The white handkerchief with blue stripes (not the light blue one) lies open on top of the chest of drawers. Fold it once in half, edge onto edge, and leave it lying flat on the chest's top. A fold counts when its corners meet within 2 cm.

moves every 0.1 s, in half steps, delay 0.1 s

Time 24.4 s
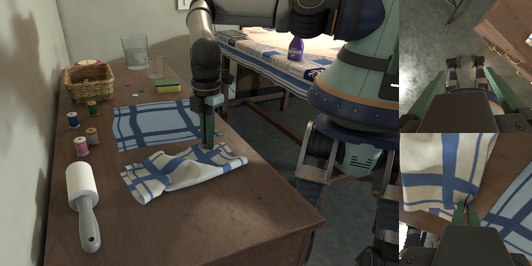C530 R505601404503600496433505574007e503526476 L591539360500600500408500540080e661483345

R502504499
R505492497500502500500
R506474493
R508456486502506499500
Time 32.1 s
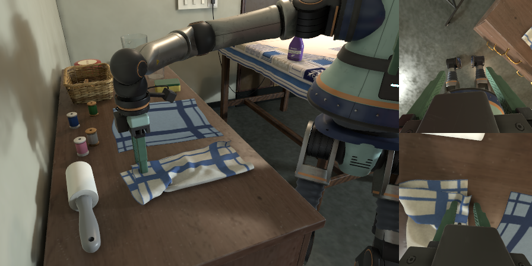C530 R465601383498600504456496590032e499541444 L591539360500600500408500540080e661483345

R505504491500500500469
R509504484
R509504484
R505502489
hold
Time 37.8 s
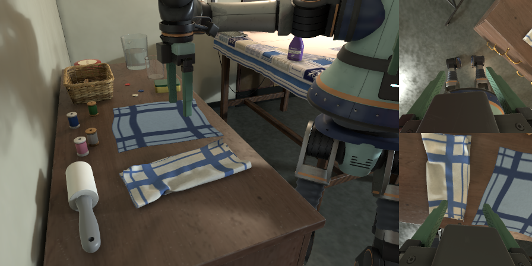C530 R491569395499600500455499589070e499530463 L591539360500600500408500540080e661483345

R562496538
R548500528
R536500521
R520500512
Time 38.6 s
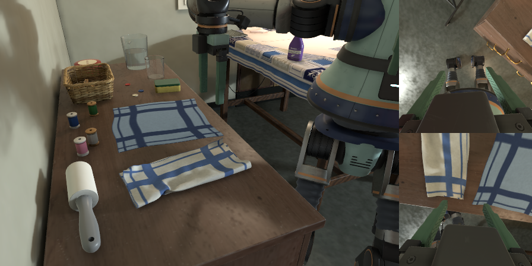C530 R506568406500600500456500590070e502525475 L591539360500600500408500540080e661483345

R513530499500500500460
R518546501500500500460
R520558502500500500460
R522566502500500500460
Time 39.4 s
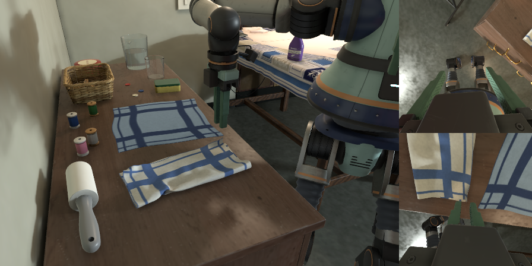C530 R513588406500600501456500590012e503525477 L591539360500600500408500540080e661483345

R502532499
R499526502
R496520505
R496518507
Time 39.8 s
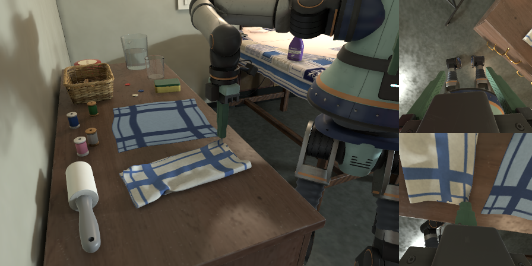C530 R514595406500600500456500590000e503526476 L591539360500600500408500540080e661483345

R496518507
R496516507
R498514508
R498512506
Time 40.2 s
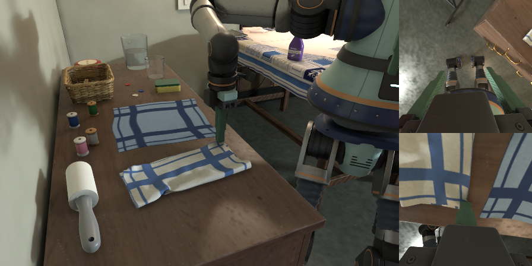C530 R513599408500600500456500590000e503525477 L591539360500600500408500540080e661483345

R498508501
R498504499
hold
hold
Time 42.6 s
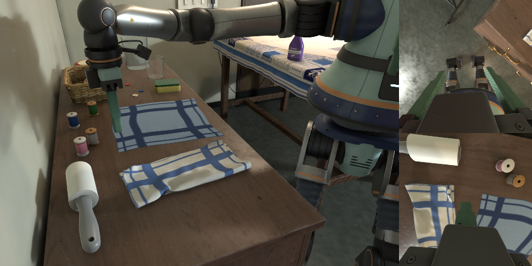C530 R453579387500600500456500590000e498532441 L591539360500600500408500540080e661483345

R514488508500500500540
R531472515500500500540
R552462523500500500540
R568460526500500500540
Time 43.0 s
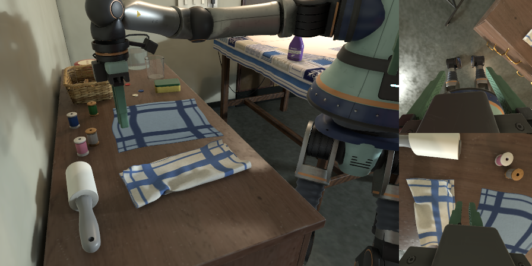C530 R458575389500600500456500590018e498532445 L591539360500600500408500540080e661483345

R577462528500500500540
R587464531501500498540
R589470530501500498540
R592476528
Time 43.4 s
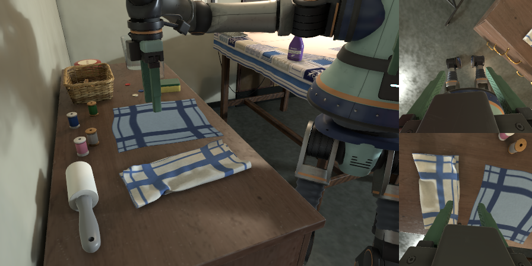C530 R475567396499600500456500590054e498530458 L591539360500600500408500540080e661483345

R594478529
R590480528
R576486524
R567490519
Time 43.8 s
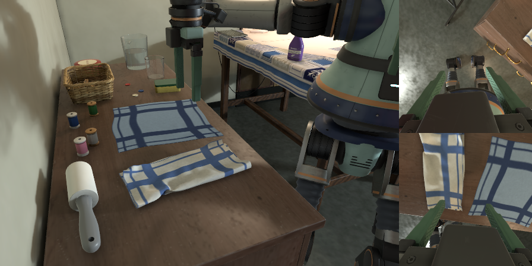C530 R495563402499600500456500590080e500527468 L591539360500600500408500540080e661483345

R550492514
R537494510
R519498505
hold
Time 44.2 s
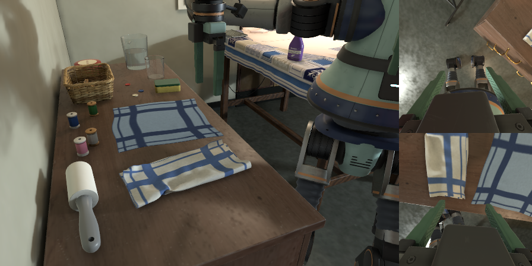C530 R505562405500600500456500590080e501526472 L591539360500600500408500540080e661483345

R501500498
hold
hold
hold
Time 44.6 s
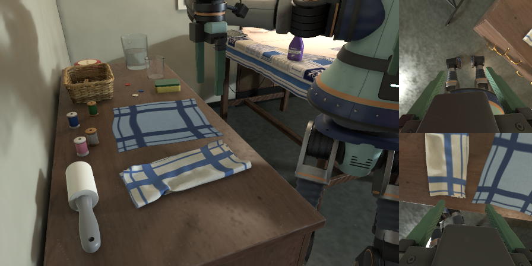C530 R505562405500600500456500590080e501526472 L591539360500600500408500540080e661483345

hold
hold
hold
hold
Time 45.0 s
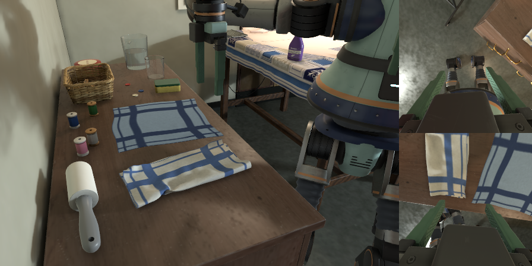C530 R505562405500600500456500590080e501526472 L591539360500600500408500540080e661483345

hold
hold
hold
hold
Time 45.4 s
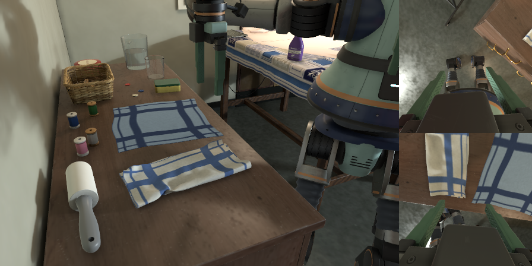C530 R505562405500600500456500590080e501526472 L591539360500600500408500540080e661483345

done
